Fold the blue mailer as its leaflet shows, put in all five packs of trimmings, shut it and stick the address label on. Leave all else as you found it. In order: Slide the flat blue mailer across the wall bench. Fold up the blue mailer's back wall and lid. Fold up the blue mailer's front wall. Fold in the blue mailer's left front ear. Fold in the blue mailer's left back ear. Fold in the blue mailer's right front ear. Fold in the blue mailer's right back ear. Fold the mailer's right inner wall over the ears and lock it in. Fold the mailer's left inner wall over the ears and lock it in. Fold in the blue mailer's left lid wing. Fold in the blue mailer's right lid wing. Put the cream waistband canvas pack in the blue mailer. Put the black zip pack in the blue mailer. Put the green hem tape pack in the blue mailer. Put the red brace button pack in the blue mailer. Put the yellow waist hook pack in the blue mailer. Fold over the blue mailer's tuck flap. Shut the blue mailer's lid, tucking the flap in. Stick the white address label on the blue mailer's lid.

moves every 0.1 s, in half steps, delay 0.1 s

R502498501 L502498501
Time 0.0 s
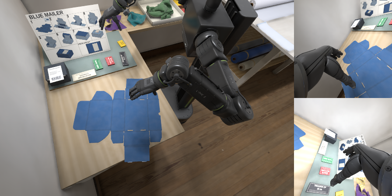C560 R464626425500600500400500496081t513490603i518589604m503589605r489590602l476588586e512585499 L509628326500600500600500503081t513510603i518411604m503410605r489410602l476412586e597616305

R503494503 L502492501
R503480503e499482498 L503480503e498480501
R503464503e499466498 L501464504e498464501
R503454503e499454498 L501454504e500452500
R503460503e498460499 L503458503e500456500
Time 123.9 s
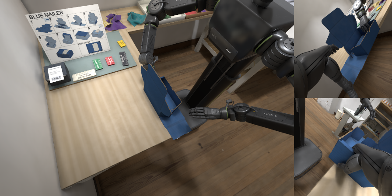C560 R536699389513599506559497419003t515533602i515550605m503548604r490547601l476546592e528618465 L590677324466594504593535488081t513532589i517390590m503389591r490389588l474395569e668594282

Lt500499501i500500501
Lt500496504i500505505m500503502r500502501
Lt501489509i500514511m500509507r500507505l501503504
Lt502485511i500518512m500516512r500514510l501508509
Lt501484510i501512508m500517511r500515511l501511512
Rt500524487r500498500 Li500509505l501513511
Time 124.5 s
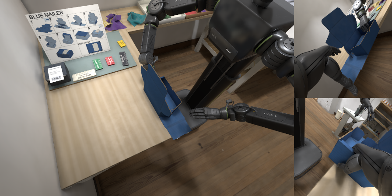C560 R536699389513599506559497419003t515533602i515550605m503548604r490547601l476546592e528618465 L590677324466594505593535488081t514519599i517405601m503401600r490398595l475400576e668594282

Lt499494503i500505502m500507503r500508504l501508507
Lt499497501r500506503l501505504
hold
R501500502t500513495i501491497m500496498 L509512508499498504500
R504500501502502501500t501500500i500499500m500499500r500500499 L522536518499494511500e466524491
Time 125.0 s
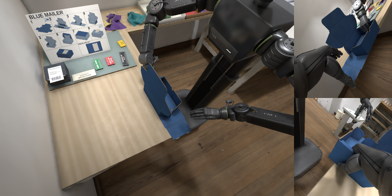C560 R536699389513599506559497419003t515533602i515550605m503548604r489547602l476546592e528618465 L590677324466594504593535488081t513510603i517411604m503411605r490410602l476412586e668594282

R506498500503504503500t500499500i500501500m500501500r500501500l500501500 L536558529501490516500e447548489
R509498502503504503500t500499500i499502500m500502500r500502500l500502500 L545570539502488522500e436576496
R509472502503502503500t500499500i499502500m500503500r500503500l500503500 L541568540503488524500e440586503
R508428500t500498500i500503500m500503500r500504500l500504500 L532562538503486524500e453590512
R503388497t499490500i501508499m500509500r500511501l500509500 L525554534502486522500e467590522
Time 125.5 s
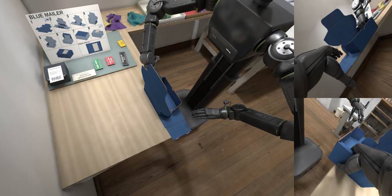C560 R537697389511599508558500418009t515530603i514553606m503551604r489549601l476548592e527616465 L596689330453588502588547495081t513510603i517411604m503411605r490410603l476413586e658604281

R502368499t498486501i502511500m500511501r500512501l500514500 L518552532500486521500e477588528
R504384493503512503500t498494501i502503500m500504501r500505500l500509500 L514540525499488517500e487570527
R508424479509532510500t499494501i502503500m500504500r500505500l501508500 L509524516
R513462465515550516500t499498500m500501500r500502500 L504510507
R516484456516558520500m500502500 L501504502500498500500
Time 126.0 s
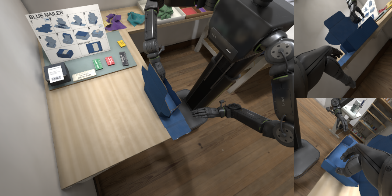C560 R538675387508599510549505413029t513519604i517561605m503560605r489561602l477562592e524602470 L599698334442582498582558502081t513510603i517411604m503411605r490410603l476413586e653620286

R517490451517562522500i501500500l500500499
R518492447515562523500l500499500
R519516446512554519500
R523560445
R523604451
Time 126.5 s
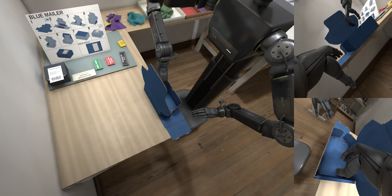C560 R541676377500598521508521403031t513518604i518561605m503562605r489562602l477563592e521598458 L599698334442582498582558503081t513510603i517411604m503411605r490410603l476413586e653621286

R521632467499506502500e520586442
R514622483m500499500
R510588497
R505554503 L503498503
R504536505
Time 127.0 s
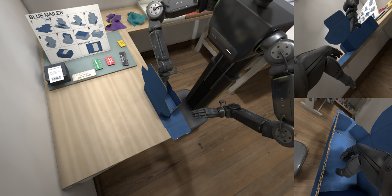C560 R544698371499598521503521402031t513518604i518561605m503561605r489562602l477563592e524612447 L599698334443582498582558503081t513510603i517411604m503411605r490410603l476413586e653621286

R502524506
Rm500501500
R500516508i500502501
hold
Ri500504502m500503501
hold
Ri500505502m500504501
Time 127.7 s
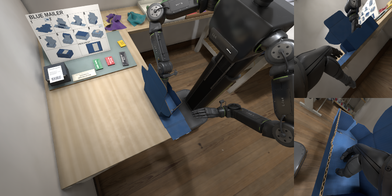C560 R544700370499598519503519402029t513517604i517558604m503559604r489562602l477563592e525615447 L600698334442582498582558503081t513510603i517411604m503411605r490410603l476413586e653621286

Ri501506502
Ri501507502m500504502 L497498503
hold
Ri501508502
Rm500504502
Ri501509502 L499498502
hold
Ri501510502
hold
Ri501511501m500504501
hold
Ri501512501
hold
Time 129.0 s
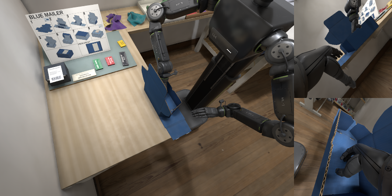C560 R544699370499598519503519402030t513517604i518559605m504561605r489562602l477563592e525615447 L599698335442582498582558503081t513510603i517411604m503411605r490410603l476413586e653621286

hold
Ri501512502
Rm499504502
Ri501513502
Ri501513501
Ri501514501
hold
hold
Ri501515500
hold
hold
Ri501515501
Rm500503502
hold
hold
Ri501515502
Rm499502502
hold
Ri501516501
hold
hold
Rm500502501
hold
Ri502517500
hold
hold
Ri501517501
hold
Rm500501501
hold
Rm500501502
Ri501518501
Rm499500501
hold
R500518506
Rm500500501
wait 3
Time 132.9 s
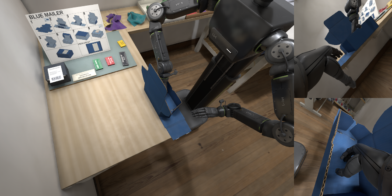C560 R544699370499598519504519402031t513517604i518560606m503561606r489562602l477563592e525615447 L599698335442582498582558503081t513510603i517411604m503411605r490410603l476413586e653621286

hold
Ri501519501
hold
hold
Ri501519500
hold
hold
hold
hold
Ri501520500
hold
hold
Rm500499500
hold
hold
hold
Ri501520500
hold
hold
Rm501501500
hold
hold
hold
Rm499500500
hold
hold
hold
hold
hold
hold
hold
hold
Rm500501499
hold
Rm500501500
Rm500500501
hold
hold
Rm500499500
hold
hold
hold
hold
Ri500519501
hold
hold
hold
Ri501520500
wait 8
Ri501520499
hold
hold
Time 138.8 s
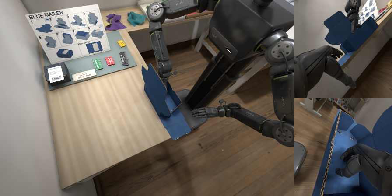C560 R544699371499598519504519402031t513517604i517561605m503561605r489562602l477563592e525615447 L599698335442582498582558503081t513510603i517411604m503411605r490410603l476413586e653621286

hold
Ri501519501
hold
hold
Rm500501500
hold
hold
hold
Ri501518501
hold
hold
Ri501517502
hold
Ri501517501
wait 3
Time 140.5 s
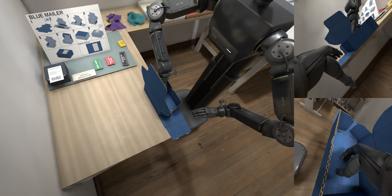C560 R544699370499598519503519402031t513517604i518561605m503561605r489562602l477563592e525615447 L599698335442582498582558503081t513510603i517411604m503411605r490410603l476413586e653621286

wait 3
Lt507496502i501497499m500499500
Lt532476500i502490496m500492499r499496498
Lt548451488i503478487m500479494r498487495l497495497
Lt540431471i504474481m500471488r497480490l494489492
Ri501518500 Lt507427460m500474486r497478487l492488490
Lt486447468m500482487r498485489l493489489
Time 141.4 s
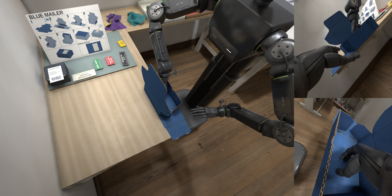C560 R544699370499598519503519402031t513517604i518561605m503561605r489562602l477563592e525615447 L599698335442582498582558503054t566453587i521388590m503385597r487394595l472406581e653621286

Lt489475483m501491492l495492491
Ri501518501 Lt493493496i501499499m501499499l497494493
Lt495503506i501504504m500524515r500512508l499500500
Lt490510513i502512510m500572512r503554514l503526516
Lt483515514i502516512m501588477r505582487l511562509
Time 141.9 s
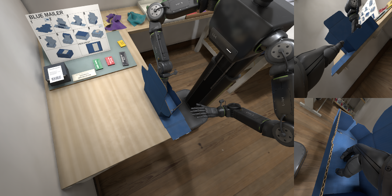C560 R544700370499598519503519402031t513517604i518561605m503561605r489562602l477563592e525615447 L599698335442582498582558503019t549418567i523385588m504388599r486391593l466398573e653621286

Lt480514510i501519511m501563452r505567453l514568477
Lt485509504i500513507l509543458
Lt493502499i500508504m500503482l506512469
Ri500518501 Lt498502500m500500494r500500494
Lm500499496r500499497l501499496
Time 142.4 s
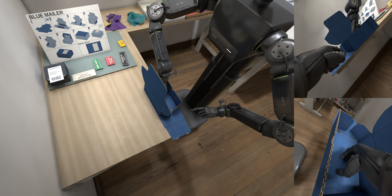C560 R544699370499598519503519402031t513517604i518561605m503561605r489562602l477563592e525615447 L599698335442582498582558503000t528432579i524406602m505467557r492469552l481470549e653621286

Ri500517501 L486496481498508488500i500501500m500499497r500500498l500500498e514470490
L466492456497520470500r500500498e529432477
L447484434495530456500t500501500r500500499l500500499
L438480425497534447500
Ri501517501 L424484427496538451500
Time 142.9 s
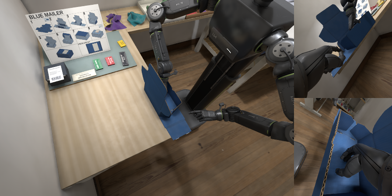C560 R544699370499598519504519402031t513517604i517561605m503561605r489562602l477563592e525615447 L594697328457590501590542492000t527434579i524408602m505466554r492469549l481469547e656613283

L410494435496544459500
L390504447495550468500
L377510457494554475500
L367514475495550485500
L366520492498544492500
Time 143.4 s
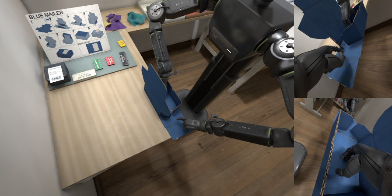C560 R544699370499598519503519402031t513517604i518561605m503561605r489562602l477563592e525615447 L573698316485599507590517459000t527434579i524408602m505466554r492469549l481469546e647605279

Ri501517501 L402520523499530498500
L451514552501516504500
L481508570504504507500
L487506575508500512500
L470508567508500514500
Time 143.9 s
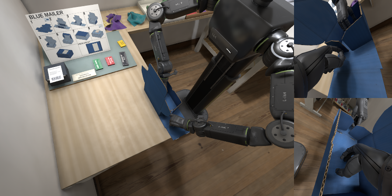C560 R544699370499598519504519402031t513517604i518561605m503561605r489562602l477563592e525615447 L558701323485598510582518445000t527434579i524408602m505466554r492469549l481469546e630610281

L453508558508500514500
L456506540
L471502523
Ri501516501 Li500498500
hold
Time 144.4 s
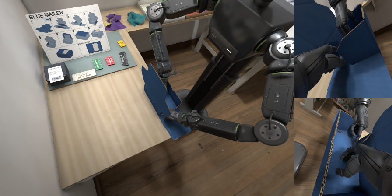C560 R544699370499598519504519402031t513517604i518561605m503561605r489562602l477563592e525615447 L551703333479597514580526446000t527434579i524409602m505466554r492469549l481469546e627618285

Li500498499
L500500500i500498499
L519500486497500497500
Ri500516501 L546498465495500491500
L553494438492500488500
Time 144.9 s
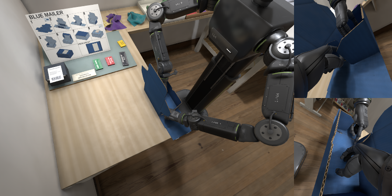C560 R544699370499598519503519402031t513517604i518561605m503561605r489562602l477563592e525615447 L552703332479597514580525446000t527434579i524407602m505466554r492469549l481469546e627618285

L542492417489500484500
L555486419492492486500
L587480436495482491500i500501500
Ri500516502 L619478471499466498500e604458486
Ri500516502 L631482505502454508500e623478499
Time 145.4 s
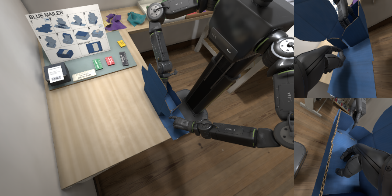C560 R544700370500598519504519402031t513517604i518560605m503561605r489562602l477563592e525615447 L566700317487599507585515450000t527434579i524407602m505466554r492469549l481469546e635607280

L627488533505446517500e615494509
L617496549507442525500e593512516
Ri501517500 L596508557509448537500
L575518561509458550500
L559528566508466560500
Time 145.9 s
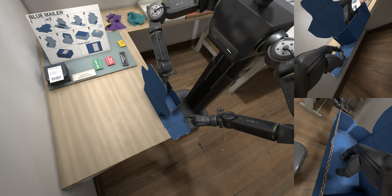C560 R544699370499598519504519402031t513517604i517560606m503561605r489562602l477563592e525615447 L590699323469595503594531485000t528434579i524408602m505466554r492469549l481469546e656607281

Ri501517500 L554530568506468563500
L542524556505476551500
L525512536503486530500
Ri501517501
hold
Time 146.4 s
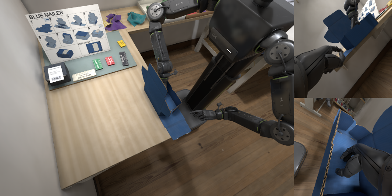C560 R544699370499598519503519402031t513517604i518561605m503561605r489562602l477563592e525615447 L598703333439579498579561502000t528435579i524408602m505466554r492469549l481469546e655625288

hold
hold
hold
hold
Ri501517501 L500502500
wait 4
Lt500508510i499500501m500501506r500500502
Lt496531524i496501502m500497526r500503514l501502506
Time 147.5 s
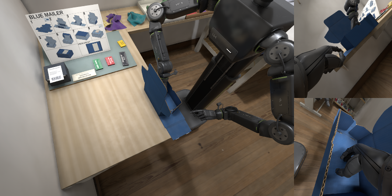C560 R544699370499598519503519402031t513517604i518561605m503561605r489562602l477563592e525615447 L598704333438579498579562503000t528435579i524408602m505466554r492469549l481469546e655626289

Lt491555526i494503502m499478545r498487543l501499528
Lt488564514m499450543r498454550l497475544
Lt488548502m499453525r498440535l493448534
Lt493527496r499453510l495445511
Lm500484499l498466495
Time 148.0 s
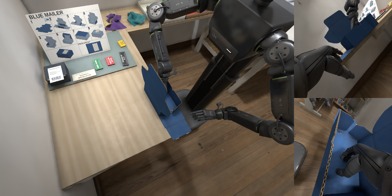C560 R544699370499598519503519402031t513517604i518561605m503561605r489562602l477563592e525615447 L598704333438579498579562503069t516500606i518410604m503426606r489432604l478447591e655626289

Lm500491499r500493498l501489496
Ll500496498
Lr500499500
hold
hold
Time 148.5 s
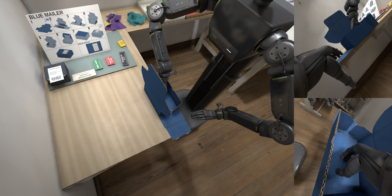C560 R544699370499598519503519402031t513517604i518561605m503561605r489562602l477563592e525615447 L598704333438579498579562503081t513511603i518410604m503410605r489410602l476413586e655626289

L494528502499492511500e501538525
L489556503497482520500e503574553
L485578506497476526500e505600580
Ri501516501 L481578508498474528500e515598594
L466556498497480520500e518570574
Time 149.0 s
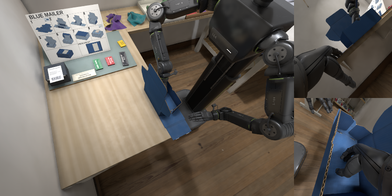C560 R544699370499598519503519402031t513517604i518561605m503561605r489562602l477563592e525615447 L596713334430571491571570509081t513511603i518410604m503410605r489410602l476412586e655635295

L450528486e518536545
L436508473e511514522
L433498472e507504510
L452476479e512490492
L474450489499502498500
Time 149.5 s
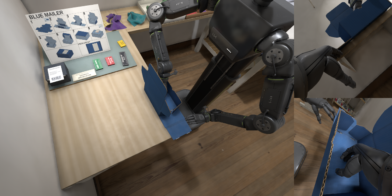C560 R544699370499598519503519402031t513517604i518561605m503561605r489562602l477563592e525615447 L585717330427567486565575513081t513511603i518410604m503411605r489410602l476412586e657644306

Ri500515502 L489428497501512489500
L490420503503526480500
L488422508504536472500m499498500
Ri501515501 L487428512502544466500
Ri502515500 L482434518500546465500m499497499
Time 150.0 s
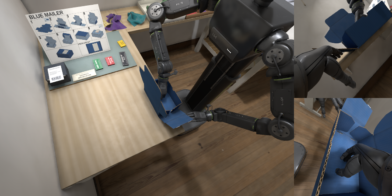C560 R544699370499598519503519402031t513517604i517561606m503561605r489562602l477563592e525615447 L582704330434575496575566504081t513511603i518410604m503411606r489410602l476412586e661633296

L482440522497548463500
Ri502516500 L477448528495548464500i500499500m500499500
L473454529494550464500t499497501i500503501m501504500r500503500l500502501
L473452523494554473500i500504501m501502500r500504500
L474446510494560481500t500489503i501507502m500503501r500507500l500505503
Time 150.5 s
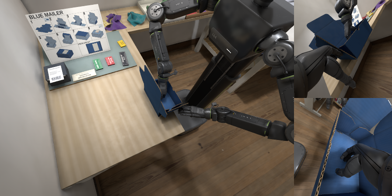C560 R544699370499598519503519402031t513517604i517561605m503561605r489562602l477563592e525615447 L578693335458590511586543474081t513509604i516415605m503411605r489412602l476414587e660618286

L475442499494564485500t500478503i501511501m500506501r500506500
L472440492495566489500t501476503i501511501m500508501
L470438484498564494500t501474500i500512500m500509500
L469438480504564501500t501479498i500511499m500507500
L465434475511564507500t501489498i500506499
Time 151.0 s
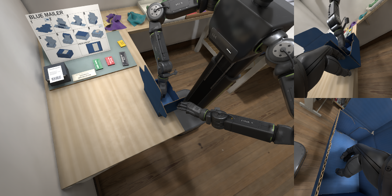C560 R544699370499598519503519402031t513517604i518561605m503561605r489562602l477563592e525615447 L573682334474594523569535436040t513480607i517432607m503422606r489418602l476418589e654608281

L463438480516560512500t500496497i500500499m500504499
L460462506524542516500t500507499i500494500m500500499
L460492539528522517500t499521501i500487500m500495500
L462522561522508512500t499529500i501484499m500491500r500499500
L468542566510502505500t499524499r500498500
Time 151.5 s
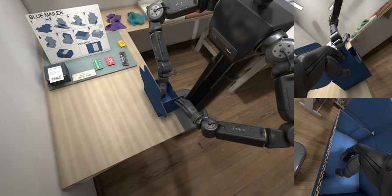C560 R544699370499598519503519402031t513517604i518561605m503561605r489562602l477563592e525615447 L565673336476587544541550424047t513485606i517427607m503424606r489420602l476418589e648613282

L474556554493500498500i500491499
L481562541480500489500t500500499i500499499m500503500r500502500l501502501
L486554529468500483500t500495500i500504500m500505500r500504500l501504502
L490542522460500478500i500507500m500508500r500507500l501506502
L492532515453500474500t500494500i500505500m500505500
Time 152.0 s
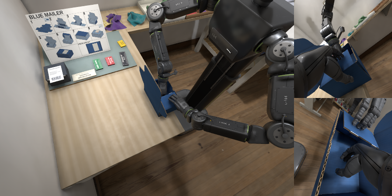C560 R544699370499598519503519402031t513517604i518561605m503561605r489562602l477563592e525615447 L561685345481591536543541419064t513498604i518422605m503422605r489421602l477421590e638621285

Ri502515501 L495528510448500472500t500492500i500507500m500507500r500506500l500505501
L497534503446500472500t500490500m501500500r500510500l500507501
L497540497448498474500t500494500i500503500m501502500r500505500l500503500e403458510
L496532495463498482500
Lt500495500i500505500m500505500r500501500l500502500
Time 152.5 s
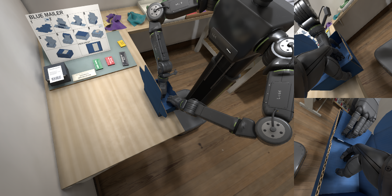C560 R544699370499598519503519402031t513517604i518561605m503561605r489562602l477563592e525615447 L561692346500600502547502412048t513488604i518429605m504426605r489431602l477429592e620611284

Ri501515501 Lm500505500r500501500l500505500
Lt500495500i500505500m500505500l500505500
L502502499t500495499i500506500m500505500r500501500l500505500
hold
Lt500494499i500506500m500504500l500503500
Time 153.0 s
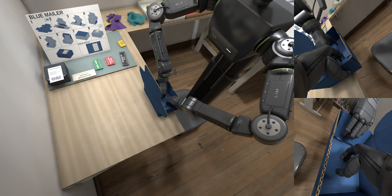C560 R544699370499598519503519402031t513517604i518562605m503561605r489562602l477563592e525615447 L561694345502600496547496412039t513484604i518433606m504432605r490432602l477435592e616610284

Ri501514501 Lt501493499i500506499m500504500r500501500l500503500
Lt501491499i500506499m500504500r500502500
Lt501490498i500506499m500504499l500502500
Lt501492499l500502500
Lt501495500i500503500m500502500r500501500
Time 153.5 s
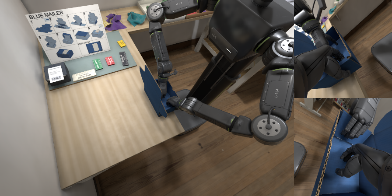C560 R544699370499598519503519402031t513517604i518561605m503561605r489562602l477563592e525615447 L561694345502600496547495412033t513482604i518437605m504436605r490434602l477439592e616610284

Lt501497500i500501500
L498502501498502499500t501494499i499502500r500501500
L499510496497510490500t501488497i499505499m500502499r500502500
L497520490494520481500t502481495i499508499m500504499r500503499
L497526489494526475500t502482495i500508498m500504499
L495526489496528474500t501482495i500509498m500506499r500503500l500502500
